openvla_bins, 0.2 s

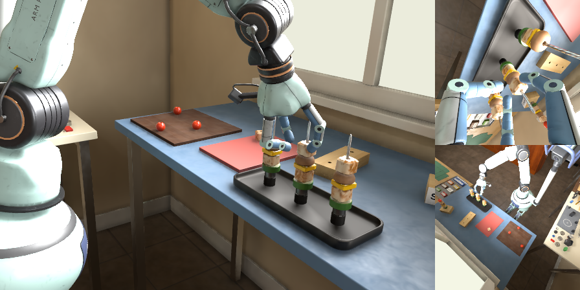R 145 1 768, 28 80 53, 76 -52 38, 37, tips 0 -16 133, 28 16 147, -28 16 147. Base. Camera 405, 3 -94 -35

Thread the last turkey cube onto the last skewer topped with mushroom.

100 118 137 127 138 133 67 128 128 128 128 128 128 128 128 128 128 128 128
